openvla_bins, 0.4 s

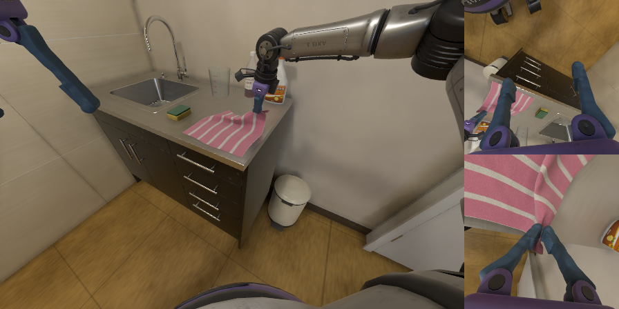R 96 -174 585, -6 54 84, 44 -74 51, 1. L -256 -63 205, 0 75 67, -97 16 -18, 100. Camera 1264, 0 -75 -67

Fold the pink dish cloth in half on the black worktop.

100 146 84 156 159 115 3 128 128 128 128 128 128 255
